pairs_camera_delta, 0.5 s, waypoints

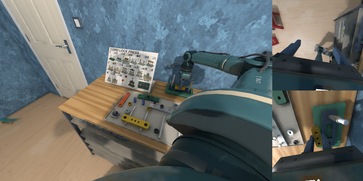R 311 -32 699, 0 79 61, 27 -59 76, 24. L -448 244 143, -14 71 69, 62 -48 62, 110. Base. Head -42 38. Camera 1317, 0 -79 -62

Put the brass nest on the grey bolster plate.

R: position x=+26 y=-13 z=+43 rotation rx=+0.3 ry=+5.0 rz=+3.5 grip=-24 | L: position x=+0 y=+0 z=+0 | base forward=+0 left=+0 turn_left=+0.0 | head pan=+0.1 tilt=+0.0
